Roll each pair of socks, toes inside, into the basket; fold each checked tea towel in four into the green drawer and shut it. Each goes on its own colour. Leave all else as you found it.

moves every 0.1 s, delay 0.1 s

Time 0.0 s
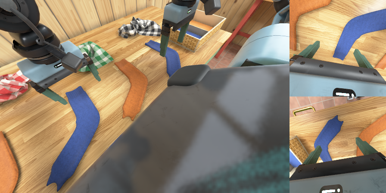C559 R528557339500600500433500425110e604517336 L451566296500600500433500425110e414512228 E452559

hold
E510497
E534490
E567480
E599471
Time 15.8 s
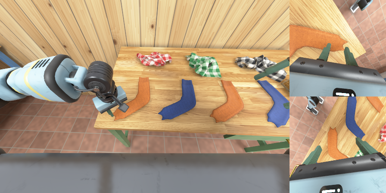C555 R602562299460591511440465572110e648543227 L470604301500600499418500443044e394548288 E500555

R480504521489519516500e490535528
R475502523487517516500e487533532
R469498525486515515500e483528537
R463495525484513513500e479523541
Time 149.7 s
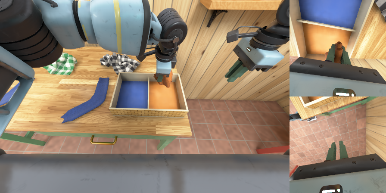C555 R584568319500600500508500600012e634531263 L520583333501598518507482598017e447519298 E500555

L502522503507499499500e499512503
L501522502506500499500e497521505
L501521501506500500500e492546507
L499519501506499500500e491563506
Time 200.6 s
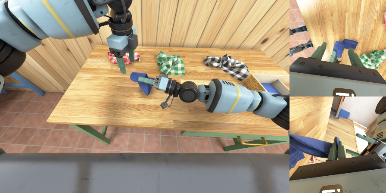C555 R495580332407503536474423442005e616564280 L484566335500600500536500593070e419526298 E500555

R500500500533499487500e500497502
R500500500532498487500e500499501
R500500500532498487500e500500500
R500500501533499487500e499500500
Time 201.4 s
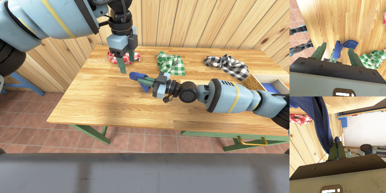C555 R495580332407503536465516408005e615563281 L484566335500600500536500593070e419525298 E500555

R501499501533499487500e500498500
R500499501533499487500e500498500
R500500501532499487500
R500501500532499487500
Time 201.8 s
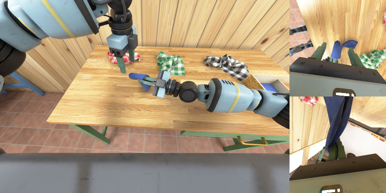C555 R495580332407504536474564428005e615562281 L484566335500600500536500593070e419525298 E500555

R500500500533499487500
R500500500532498487500
R500499500532498488500e500498501
R500499500532499488500e500498501
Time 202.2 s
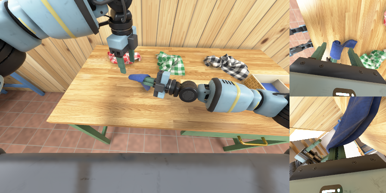C555 R495580332407504536491594466005e615562281 L484565335500600500536500593070e419526298 E500555

R501500500532499487500e500498500
R501500500533499487500e500498500
R500501500533499488500e500499501
R500501499532499488500e500500501
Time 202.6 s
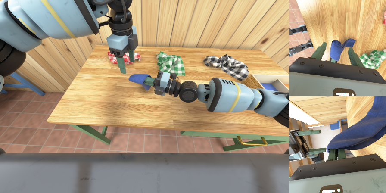C555 R495580332407504537510599514005e615562281 L484566335500600500536500593070e419526298 E500555

R500500499530499488500
R500500499519499492500
hold
R500500500502500499500
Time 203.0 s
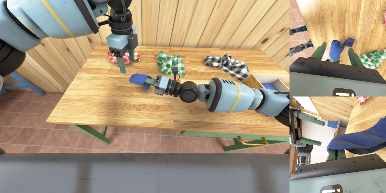C555 R495580331407504537522586547005e616561281 L484565335500600500536500593070e419525298 E500555

R500500500501500500500
hold
hold
hold
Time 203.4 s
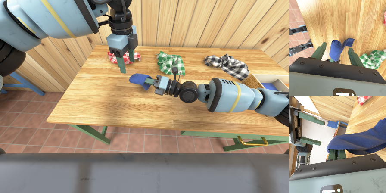C555 R495580331407504537522585547005e616561281 L484565335500600500536500593070e419525298 E500555

R500500500518499493500
R499500500534499486500e499497501
R499500500529499489500
R500500500516499494500
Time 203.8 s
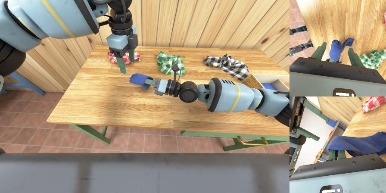C555 R495580331407504537531564570005e615561281 L484565335500600500536500593070e419526298 E500555

R501501500510500496500
R500499500509500496500e500497501
R500500500509499496500e499492503
R498499498510499497500e499503500
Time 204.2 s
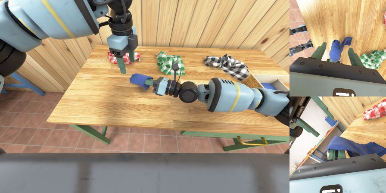C555 R495580331407504537534550580005e615561282 L484566335500600500536500593070e418526298 E500555

R497499498510499497500e500531489
R501500500509500496500e501540484
R504501503509501496500e501523489
R502500501518500493500
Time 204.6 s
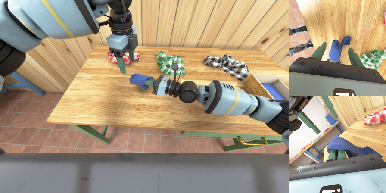C555 R495580331407504537535537586005e615569278 L484565335500600500536500593070e418526298 E500555

R499499501532499488500
R499499500541498484500
R500500500543498483500
R500500500543498483500
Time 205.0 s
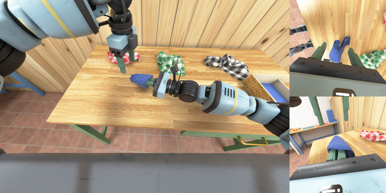C555 R495580332407504537536485592005e615572277 L484565335500600500536500593070e419526298 E500555

R500500500543498483500
R500500500543498483500
R500500500543499483500
R500500500543499483500
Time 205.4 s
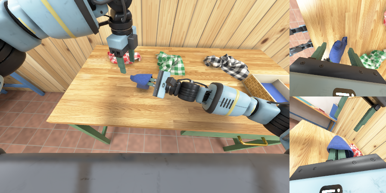C555 R495580332407503537522425563005e615572277 L484565335500600500536500593070e419526298 E500555

R500499500543498483500
R500500500532498488500
R500500500515499494500
R500500500
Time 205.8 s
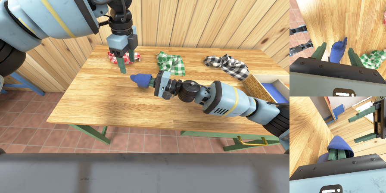C555 R495580332407503536503401516005e615572277 L484565335500600500536500593070e419526298 E500555

hold
hold
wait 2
R500498500498499496500
R499496500497498492500
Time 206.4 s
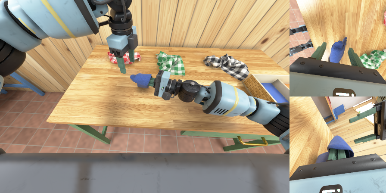C555 R495580332407504536502401516005e615572277 L484565335500600500536500593070e419526298 E500555

R499495500497497490500
R500496500497497489500
R501495500496497489500
R501495500499496489500
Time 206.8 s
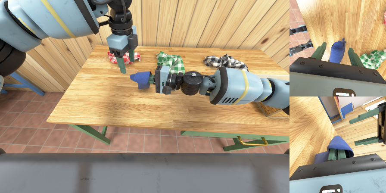C555 R495578332407519532487403520005e615553283 L484565335500600500536500593070e419526298 E500555

R501498500513494488500
R500500500528491488500
R499501500535490488500
R499500500536489488500
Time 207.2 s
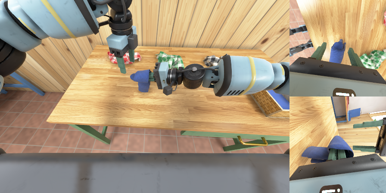C555 R495577332408527529470405492005e614540286 L484565335500600500536500593070e419526298 E500555

R499499500536489488500
R500500500536489489500
R500500499536489489500
R501500500536490489500
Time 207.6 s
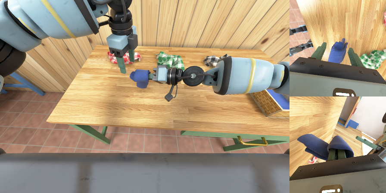C555 R495577332408527529461430440004e613540286 L484565335500600500536500593070e419526298 E500555

R500499500535489489500e501504498
R500500500534490488500e501507500
R501501501535490489500
R500500500536489489500
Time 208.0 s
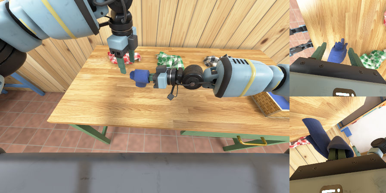C555 R495578332408528529465477409004e614543286 L484566335500600500536500593070e418526298 E500555

R500501500536489488500
R499499500536490488500
R500500500536489489500
R501500500535489489500
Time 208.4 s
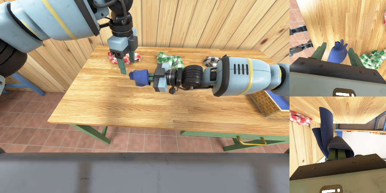C555 R495578332408528529481533408004e613541286 L484567335500600500536500593070e418526298 E500555

R500500500523493493500
hold
hold
hold
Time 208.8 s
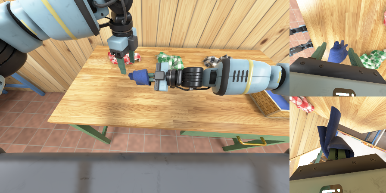C555 R495578332408527529492558419004e613541286 L484567335500600500536500593070e418526298 E500555

R500500500501500500500
hold
L500500500500500500506e502504501
L503501501496500499500
L506503501489500497508
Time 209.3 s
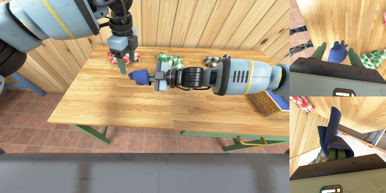C555 R495577332408527529492558419004e614541286 L484565335500600500536500593074e419525298 E500555

L509503502485500495500
L511506503484500495506e520502505
L511504504484500495500e523499504
L511504503484500495504e526502504
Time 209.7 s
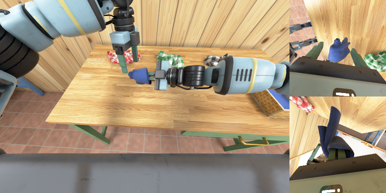C555 R495576331408527529492558419004e614540286 L488566335506598480536516592088e425527299 E500555

L510506501486500496500e523506503
L509507500488499497500
L506512497492499498500
L505514495497500499500
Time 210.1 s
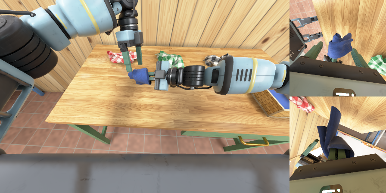C555 R495576331408527529492558419004e614540286 L492568336512591459537534586092e436529301 E500555

L503518492
L503518491500500500500
L502517491
L501515492500500500483
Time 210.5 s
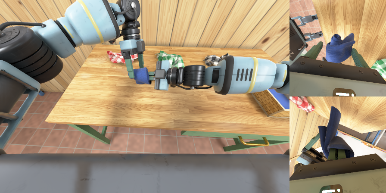C555 R495575331408527529492558419004e614539286 L494575333513589457538536585092e434533301 E500555

L500511493
L499505496500500500470
hold
L499500499500500500485
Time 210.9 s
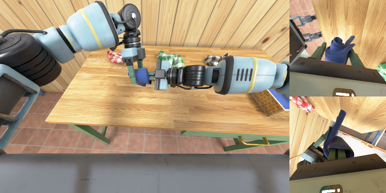C555 R495575331408527529492558419004e614539286 L494580330513589457538536585064e431536301 E500555

L499500498
L500500498500500500490
L500500499500500500490
L500500499500500500493
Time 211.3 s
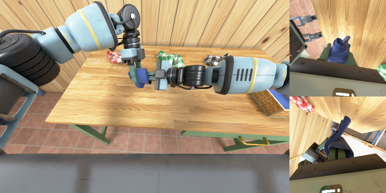C555 R495575331408527529492558419004e614539286 L494580330513589457538536585041e431536301 E500555

hold
hold
hold
hold
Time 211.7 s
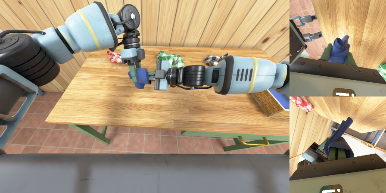C555 R495575331408527529492559419004e614539286 L494580329513589457538536585038e430536301 E500555

hold
R504500500
R506500500
R507499500
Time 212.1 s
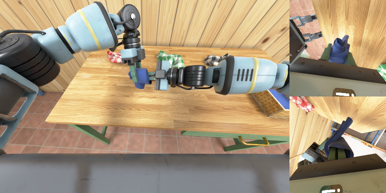C555 R495575331408527529492559419004e614539286 L494580329513589457538536585038e431536301 E500555

R508499500499501499500
R509499500
R510498499 L496500500500500500507
R509498499 L498500500500500500490
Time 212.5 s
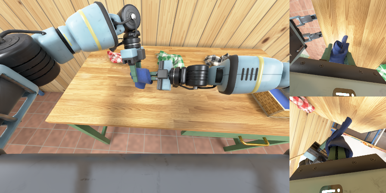C555 R498575330408528529492558419004e615537285 L494580329513589457538536585035e431536301 E500555

R507498499
R500500500 L500500500500500500503
hold
hold
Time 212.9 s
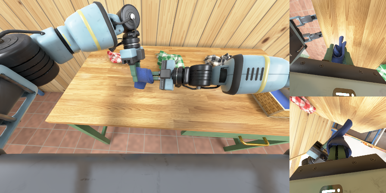C555 R499574330408528529492558419004e617536283 L494580329513589457538536586034e430536301 E500555

hold
hold
hold
hold
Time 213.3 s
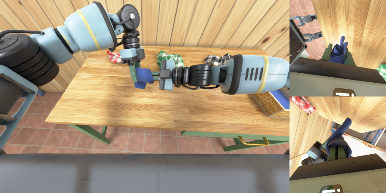C555 R499574330409528529492558419004e617536283 L494580329513589457538536585035e430536301 E500555

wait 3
L500500500500500500490
L500500500500500500490
L500500500500500500496
hold
L500500500500500500491
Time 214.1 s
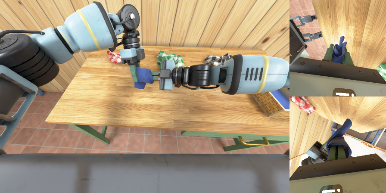C555 R499574330409528529492558419004e617536283 L494580329513589457538536585027e430536301 E500555

hold
hold
hold
L500500500500500500495
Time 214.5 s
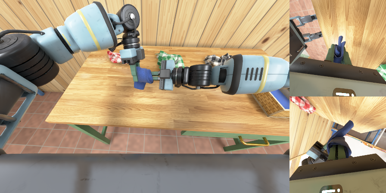C555 R499574330409528529492558419004e617536283 L494580329513589457538536586020e430536301 E500555

hold
L500500500500500500492
hold
hold
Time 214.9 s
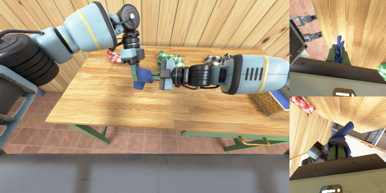C555 R499574330409528529492558419004e617536283 L494580329513589457538535585015e430536301 E500555

hold
hold
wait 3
R499500500500500500514
R499500500500500500503
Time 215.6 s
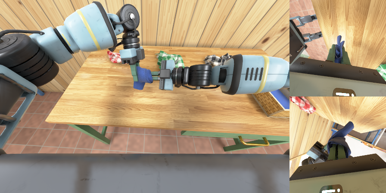C555 R499574330409528529492558419004e617536283 L494580329513589457538535586015e430536301 E500555

R500500500500500500497
hold
hold
hold
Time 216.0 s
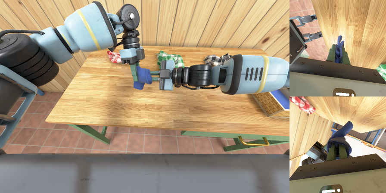C555 R499574330409528529492557419010e617536283 L494580329513589457538535586015e430536301 E500555

R501499500
R504498499
R507497498
R508497497
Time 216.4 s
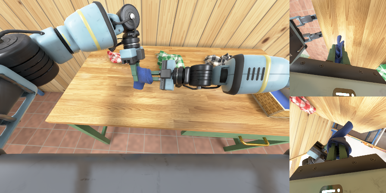C555 R500574330409528529492557419010e617536283 L494580329513589457538536585014e430536301 E500555

R509498497
R509498497
R509498498
R513497497
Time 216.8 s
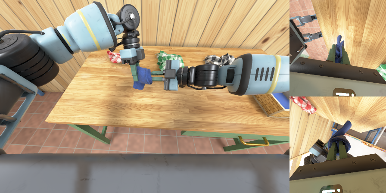C555 R504573329409528529492558419010e620533281 L494580329513589457538536586014e430536301 E500555

R517496495
R518495495
R518494495
R518494494
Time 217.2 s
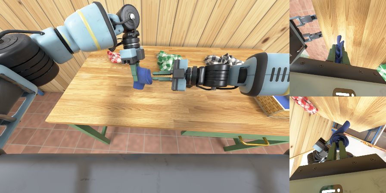C555 R511571327409528529492558419010e624529276 L494580329513589457538536586014e430536301 E500555

R516495495
R509497497
hold
hold
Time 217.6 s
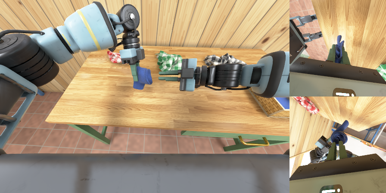C555 R517569325409528529492558419010e628525271 L494580329513589457538536586014e430536301 E500555

hold
R500500502
R502500505498503500500
R503499509495506501500
R506499513491509502500
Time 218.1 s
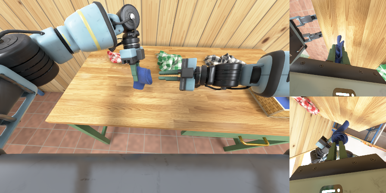C555 R517569326409529530490557418010e628525271 L494580329513589457538536585014e430536301 E500555

R509499519488513502500
R512499523486517502500
R515499525483520503500
R519499527480523505500e502502498
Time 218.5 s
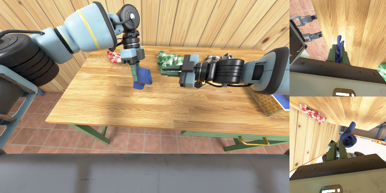C555 R520569334415532542473541413010e628526271 L494580329513589457538536586014e430536301 E500555

R524500528477526507500e501500498
R527500528475528509500
R531503525473531510500
R535503522473533511500
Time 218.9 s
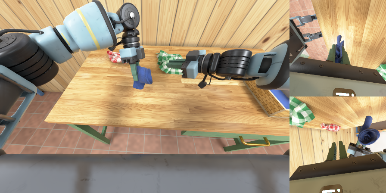C555 R530568345431542559438508422010e629526269 L494579329513589457538536586014e430535301 E500555

R537505516472535512500
R538505510471536514500
R539507504471538514500
R539507498472538514500e503503497
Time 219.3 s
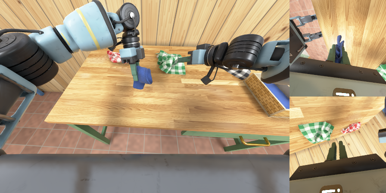C555 R546570353455559567411468468010e631527268 L494579329513589457538536586014e430535301 E500555

R537506491472538513500e504506497
R536506485473538512500e503504497
R533505479474538511500e503502496
R530502475476536510500e503502496
